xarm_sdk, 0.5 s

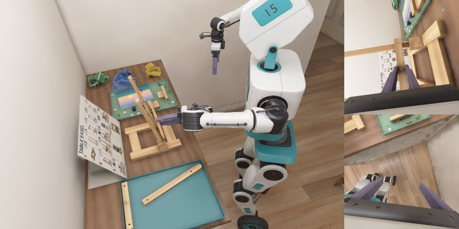R 321 -302 230, 0 0 -100, 0 -100 0, 128. L 576 104 122, 96 17 -21, -19 -11 -98, 27. Base. Camera 225 964 1042, 22 -69 -69, -97 -23 -9
right.set_servo_cartesian([321.5, -302.0, 230.0, -180.0, 0.0, -0.1])
right.set_gripper_position(850)
left.set_servo_cartesian([576.1, 103.9, 122.0, -101.9, -4.2, -79.3])
left.set_gripper_position(178)
base.move(0.0, 0.0, 0.0)

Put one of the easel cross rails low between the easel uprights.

left.set_servo_cartesian([583.0, 108.2, 119.7, -101.9, -4.2, -79.3])
left.set_gripper_position(0)
